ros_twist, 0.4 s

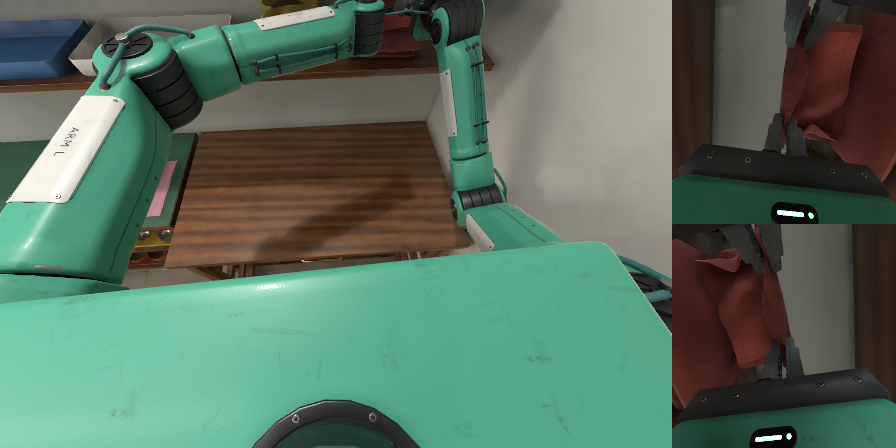R 829 -264 1236, 99 14 -8, 8 0 100, 7. L 832 -160 1235, 97 -21 -8, -8 0 -100, 7. Base. Camera 119 -8 1466, 44 -5 -90, -11 -99 0

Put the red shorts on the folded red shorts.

right_twist: {linear: {x: -0.073, y: 0.001, z: -0.079}, angular: {x: 0.01, y: 0.18, z: 0.00}}
right_gripper: {position: 0.005}
left_twist: {linear: {x: -0.075, y: 0.000, z: -0.076}, angular: {x: 0.00, y: 0.18, z: 0.00}}
left_gripper: {position: 0.005}
cmd_vel: {linear: {x: 0.000, y: 0.000}, angular: {z: 0.000}}
